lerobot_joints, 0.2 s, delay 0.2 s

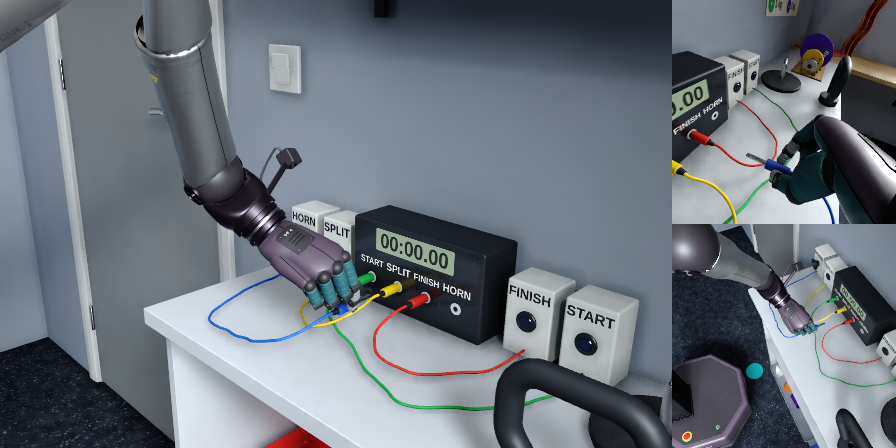R joints 41 65 41 110 51 -66 -7, 562 -153 86, 43 -2 -90, 19 -97 12, 2, tips 17 34 124, 16 58 124, 6 45 64, -10 43 57, -21 42 52. Torso joints 769. Camera 72 -801 469, 56 76 -32, 81 -59 0
{"j1.pos": 40.7, "j2.pos": 65.3, "j3.pos": 40.8, "j4.pos": 110.4, "j5.pos": 50.6, "j6.pos": -66.3, "j7.pos": -7.2, "grip.pos": 2, "thumb_x.pos": 17.1, "thumb_y.pos": 34.4, "thumb_z.pos": 123.8, "index_x.pos": 16.1, "index_y.pos": 58.2, "index_z.pos": 124.5, "middle_x.pos": 6.3, "middle_y.pos": 44.5, "middle_z.pos": 63.6, "ring_x.pos": -9.8, "ring_y.pos": 43.2, "ring_z.pos": 56.8, "little_x.pos": -21.4, "little_y.pos": 41.6, "little_z.pos": 51.6, "t1.pos": 769.0}

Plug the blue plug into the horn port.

{"j1.pos": 39.3, "j2.pos": 65.8, "j3.pos": 39.5, "j4.pos": 104.4, "j5.pos": 51.6, "j6.pos": -65.8, "j7.pos": -10.6, "grip.pos": 0, "thumb_x.pos": 17.8, "thumb_y.pos": 40.5, "thumb_z.pos": 121.9, "index_x.pos": 16.9, "index_y.pos": 53.1, "index_z.pos": 123.1, "middle_x.pos": 6.3, "middle_y.pos": 44.6, "middle_z.pos": 63.8, "ring_x.pos": -9.9, "ring_y.pos": 43.2, "ring_z.pos": 56.7, "little_x.pos": -21.4, "little_y.pos": 41.6, "little_z.pos": 51.3, "t1.pos": 768.9}
